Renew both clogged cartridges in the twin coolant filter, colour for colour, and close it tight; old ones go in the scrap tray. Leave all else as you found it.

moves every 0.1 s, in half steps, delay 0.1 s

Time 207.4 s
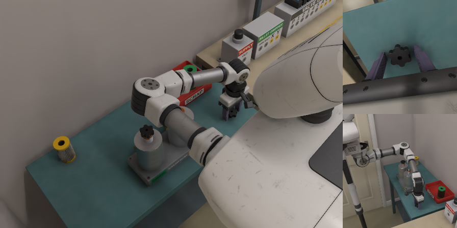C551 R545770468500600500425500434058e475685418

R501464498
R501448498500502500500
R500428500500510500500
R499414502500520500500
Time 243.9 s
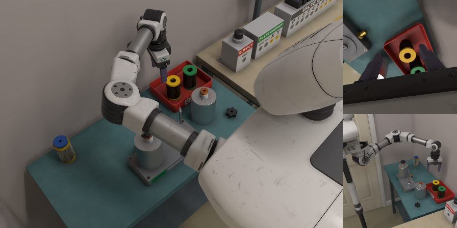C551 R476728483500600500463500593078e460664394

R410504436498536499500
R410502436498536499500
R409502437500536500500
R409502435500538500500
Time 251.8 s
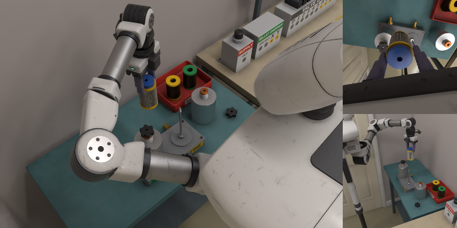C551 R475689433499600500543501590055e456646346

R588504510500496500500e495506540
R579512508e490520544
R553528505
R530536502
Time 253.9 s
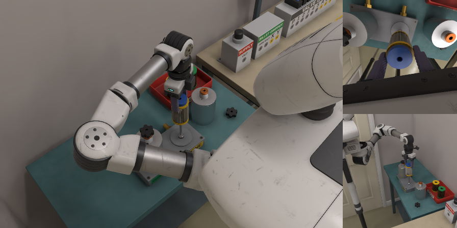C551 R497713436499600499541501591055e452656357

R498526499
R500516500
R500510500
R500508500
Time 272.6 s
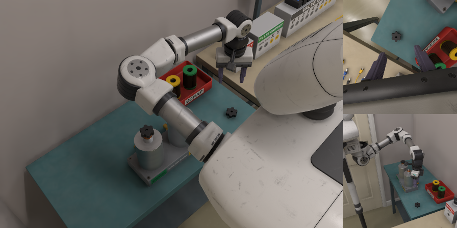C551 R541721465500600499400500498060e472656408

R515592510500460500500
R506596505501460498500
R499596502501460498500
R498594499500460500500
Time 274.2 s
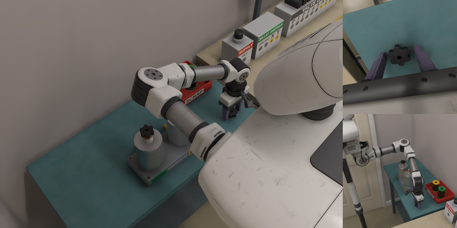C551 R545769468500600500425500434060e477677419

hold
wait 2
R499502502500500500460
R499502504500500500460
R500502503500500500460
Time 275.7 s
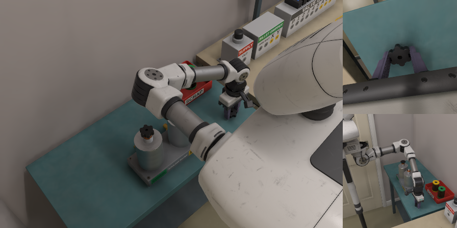C551 R545769468500600500425500434040e477677420

R500480500
R500460500
R500444500500498500500
R502424501500488500500
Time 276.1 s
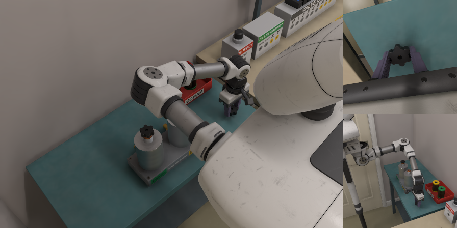C551 R545765468500600500425500434040e477675419

R500410500500476500500
R500400500500466500500
R498398499500462500500
R500396500498460499500
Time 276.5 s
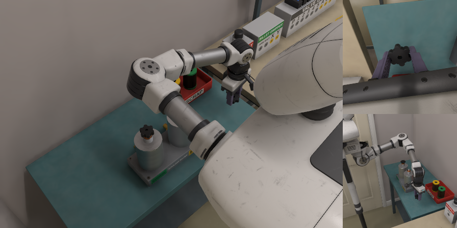C551 R545745468500600501438501422040e475665416

R500398500498460499500
R494398498499460502500e499454479
R486402491499460502500e488478477
R471408481500458500500e474488465
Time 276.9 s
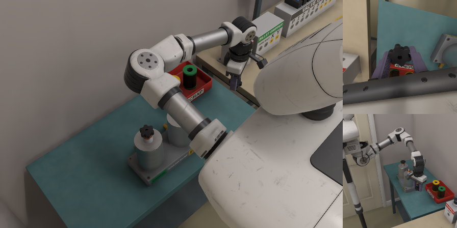C551 R544725468500600501462501408040e476654412

R456420471498458499500e462504458
R437438460500460500500e453500440
R425458453499460502500e452492426
R417478447499460502500
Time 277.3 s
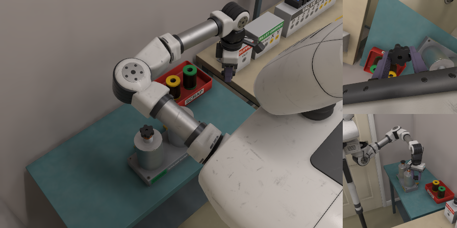C551 R537711463501600501487501401040e469653403

R415490445498460499500
R414496444498460499500
R412500443500460500500
R415500442499460502500
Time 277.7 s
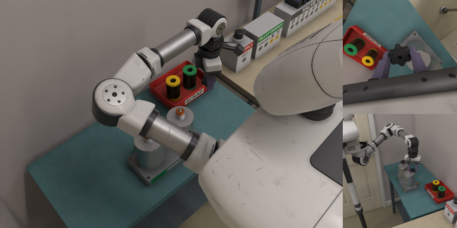C551 R518707450501600501518501402040e460651384

R415502445499460502500e474502403
R422506450499458502500e479508412
R429514457500458500500e486508420
R453526469500460500500
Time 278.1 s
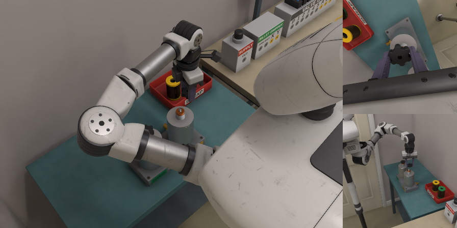C551 R501708439500600501546501411040e454651364

R474534484498462499500
R492532494500472500500
R496524499500484500500
R498516499
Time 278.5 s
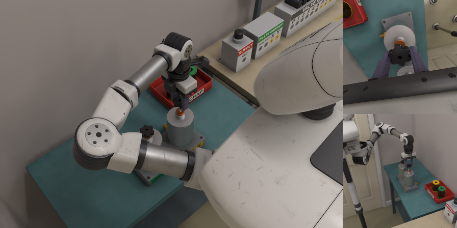C551 R497714436500600501565501424040e454652356

R500514500
hold
hold
R500500500
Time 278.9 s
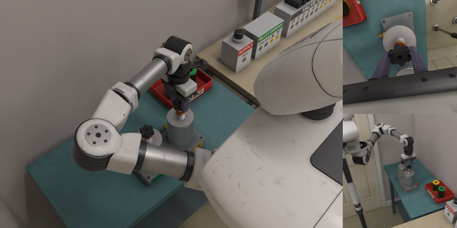C551 R497717435500600501566500425040e453652356

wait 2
R502504501
R500506503
hold
R500502500
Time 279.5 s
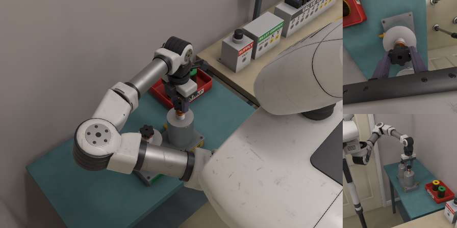C551 R497717436500600501566500425040e453653357

hold
hold
hold
R500502500
R500506500
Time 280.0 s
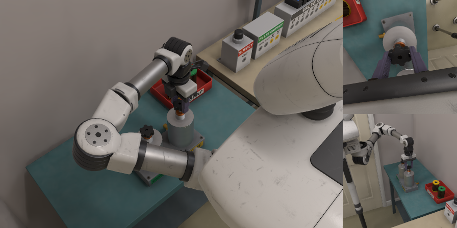C551 R497718436500600501566500425040e453653357

R500508500
R500508500
R500508500
R500508500
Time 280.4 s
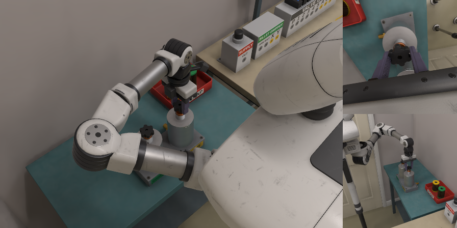C551 R497719436500600501566500425040e453653357

R500508500
R500508500
hold
hold
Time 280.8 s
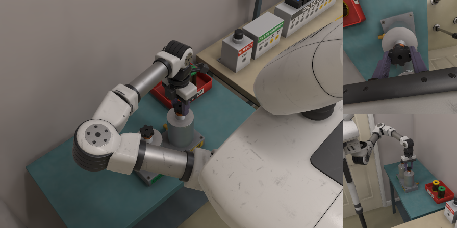C551 R497721436500600501566500425040e453654357

R499504502500518500500
R499504502500538500500
R499504502500550500500
R499504502500552500500
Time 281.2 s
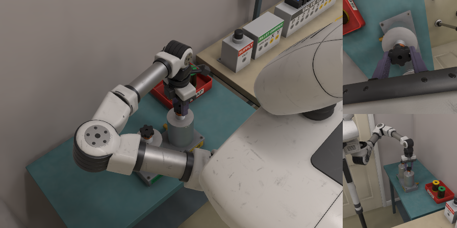C551 R497721436500600500553500415040e452655357

R499504502500550500500e495522503
R499504502500554500500
R499504502500576500500
R499504502500598500500
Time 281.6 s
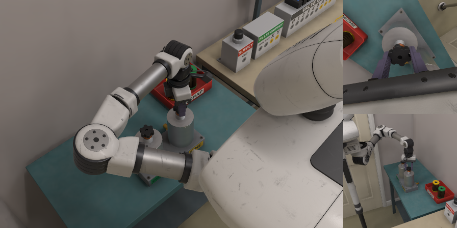C551 R497721436501600500518500402040e451659357

R499504502500610500500
R499504502502614501500e492540506
R499504502500614500500
R497504500500614500500
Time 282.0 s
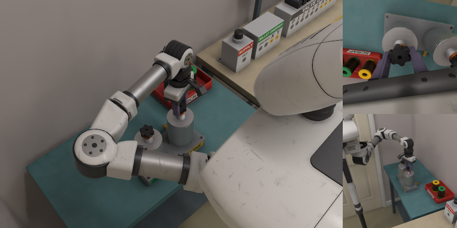C551 R497721436501600500446500416040e450665358

R499504502500614500500
R499504502500614500500
R499504502500614500500
R499504502500614500500
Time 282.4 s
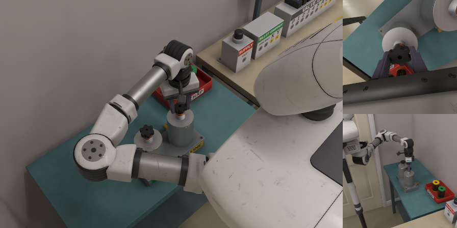C551 R496721436500600500402500478040e449670359

R500504500500614500500
R500504500500614500500e496536505
R500504500500614500500e497512497
R500504500500614500500e499490494
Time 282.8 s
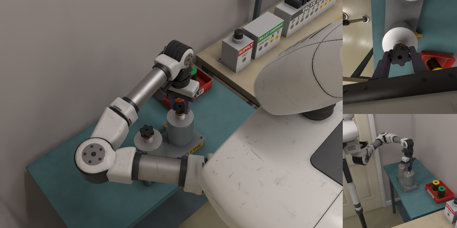C551 R497721436500600499416500554040e449675360

R500504500500614500500
R498504499500614500500
R498506499500616500500
R498506499500616500500e501492496
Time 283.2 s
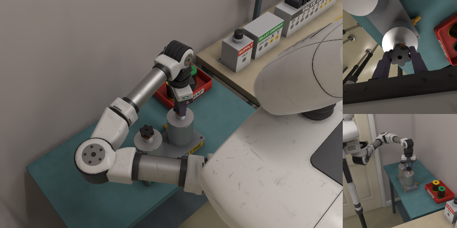C551 R497721436500600500478500598040e449675360

R500506500500614500500
R498506499500614500500
R498506499500614500500
R498506499500614500500e500508500
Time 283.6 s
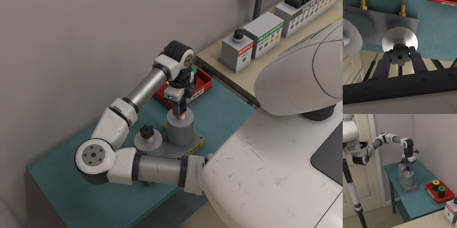C551 R497721436500600500554500584040e449676360

R498506499500614500500e503482497
R498504499500608500500
R498504499500570500500
R498504499500530500500
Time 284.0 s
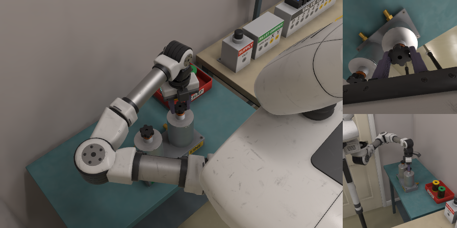C551 R497721436500600501597500525040e449675360

hold
hold
R498504499499500502514
hold
hold
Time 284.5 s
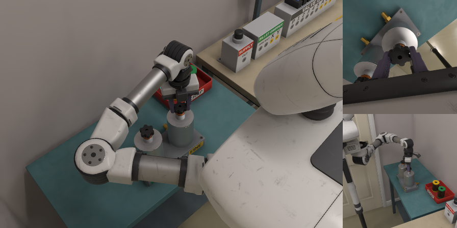C551 R497721436500600500598500520040e449675360

hold
R500502500500494500500
R500500500500456500500
R500500500500414500500
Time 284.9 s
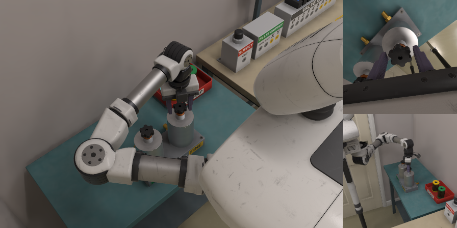C551 R497722436499600500597500523054e448675360

R500500500500390500500
R500500500500386500500
R500500500500384500500
R500500500500384500500
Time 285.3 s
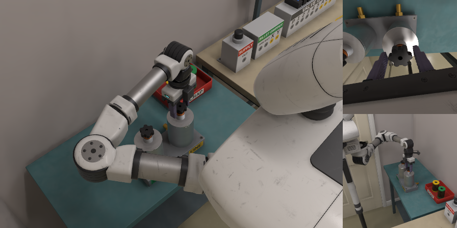C551 R497722436499600500555501583054e449671359

R500500500500384500500
R499500502500384500500
R498500499500384500500
R498500499501384498500
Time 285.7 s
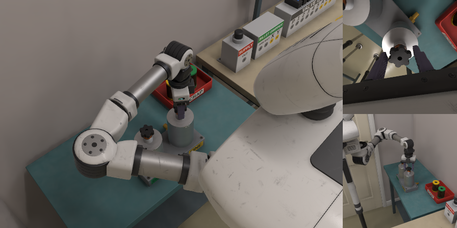C551 R496722436500600499478501597054e450665359

R500500500502386501500
R500500500500386500500
R503500500500386500500
R500498500500384500500
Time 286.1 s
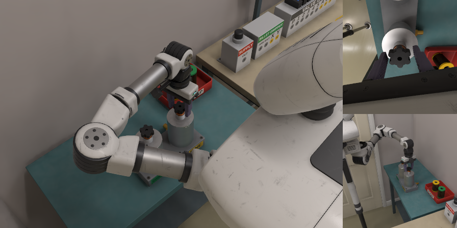C551 R496722436500600499414501552054e452658358

R500500500500384500500e501494498
R500500500500384500500e498504499
R500502500500384500500e500500497
R500500500500384500500e500502500
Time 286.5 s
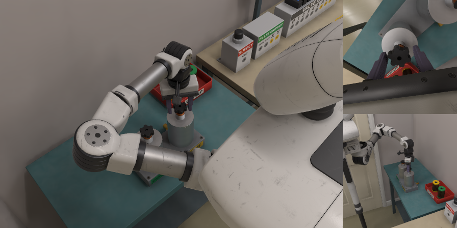C551 R496722436501600500403500474054e452655357

R500500500500386500500
R500500500500386500500e498504499
R500500500500384500500e498506499
R500500500500384500500
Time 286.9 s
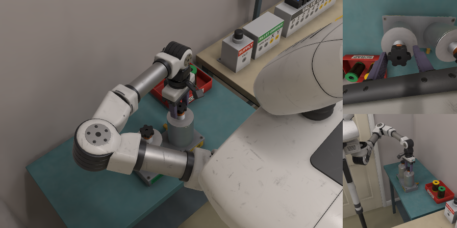C551 R496722436501600500452501412054e453654357

R500500500499384502500e499502502
R500500500499384502500e497502500
R500500500500386500500
R500500500500392500500
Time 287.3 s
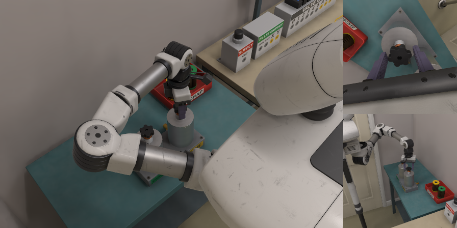C551 R496722436500600500530500405054e453655357

R500498500500430500500
R500498500500470500500
hold
hold
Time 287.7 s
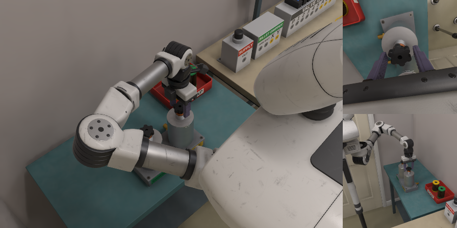C551 R496721436500600500566500425054e454649357

R500500500500502500460
R500500500500500500460
R500500500500500500460
R500500500500500500460
R500500500500500500490
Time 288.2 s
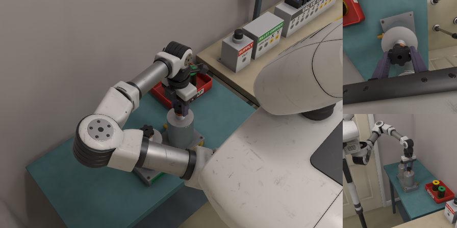C551 R496721435500600500566500425041e454649357

R500500500500500500490
R500500500500508500490
R500502500500546500500e490524499
R500502500500586500500
R500502500500610500500
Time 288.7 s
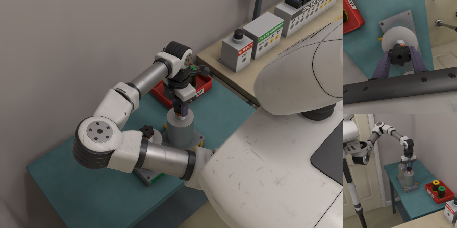C551 R496721435500600500550500414040e454651357

R500502500500616500500
R500502500500616500500
R500502500500616500500e487542503
R501502498500616500500
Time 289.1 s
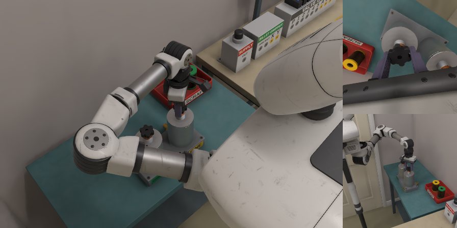C551 R496721436500600500474500404040e451658357

R500502497500616500500
R500502497500616500500
R500502497500616500500
R500502497500616500500
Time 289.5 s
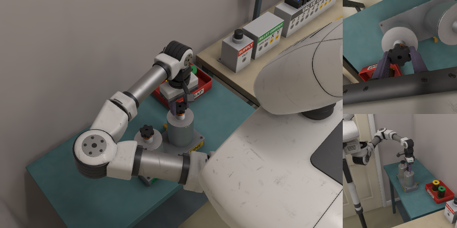C551 R496721436500600500412500452040e450665359

R498502496500616500500e496536505
R498502496500616500500
R498502496500616500500
R497502497500616500500
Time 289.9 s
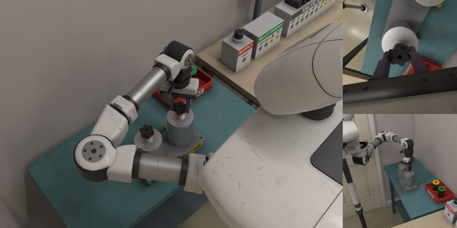C551 R497722436500600500405500531040e449672360

R497502497500616500500
R497502497500616500500
R496502499500616500500e498506496
R496502499500616500500e501488496
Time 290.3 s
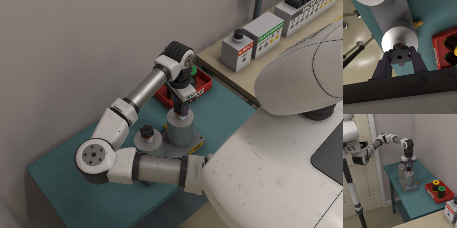C551 R497722436500600500457500590040e449676360

R496502499500614500500
R496502499500614500500
R496502499500616500500e500514503
R494502501500616500500e501486496
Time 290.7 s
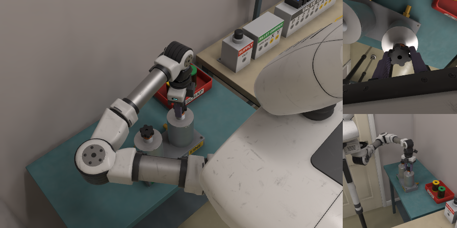C551 R497722436500600500534500594040e448676360

R494502501500616500500
R494502501500614500500
R496502502500608500500
R496502502500570500500
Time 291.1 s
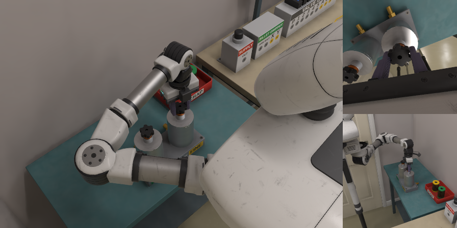C551 R497722435500600500591500540040e448676360

R496502502500530500500
hold
hold
R497502503500498500515
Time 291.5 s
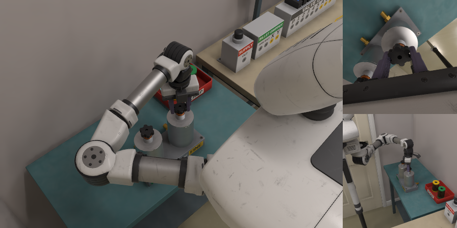C551 R497722435500600500598500519040e448678360

R497502503500498500514
hold
hold
R500500500
hold
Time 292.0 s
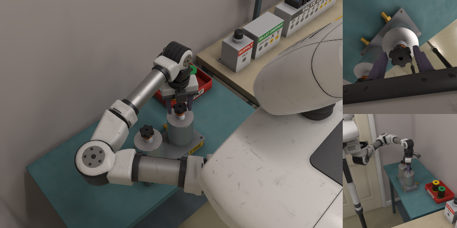C551 R496722436500600500598500519054e448678360

R500500500500492500500
R500500500500456500500
R500500500500414500500
R500500500500390500500
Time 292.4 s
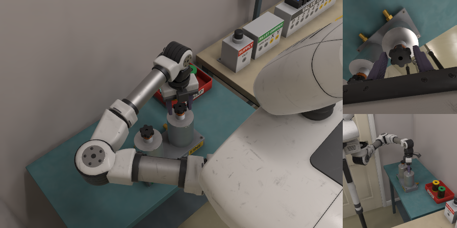C551 R496722436500600500593500538054e448677360

R500500500500384500500
R500500500500384500500
R500500500500384500500
R500500500500386500500
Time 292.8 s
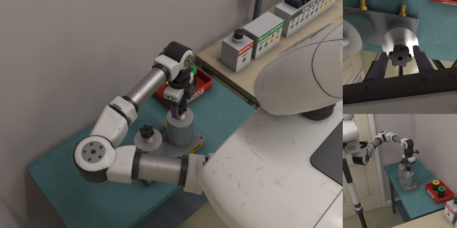C551 R496722436500600500537500593054e449672359

R500500500500386500500
R500500500500384500500
R498500499500384500500
R500500500500384500500
